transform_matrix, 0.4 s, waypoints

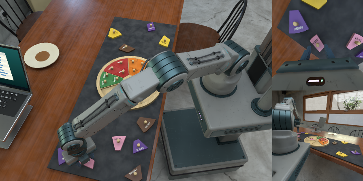R 668 252 783, -1 0 -100, -89 -46 0, 46. Base. Camera 499 556 1661, -7 -56 -82, -99 13 -1
matrix: 0.464 -0.886 -0.005 0.668 -0.886 -0.464 -0.001 0.252 -0.002 0.005 -1.000 0.783; gripper: 0.046
base: 0.000 0.000 0.000

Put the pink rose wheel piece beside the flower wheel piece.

matrix: 0.462 -0.887 -0.003 0.670 -0.887 -0.462 0.001 0.249 -0.002 0.002 -1.000 0.766
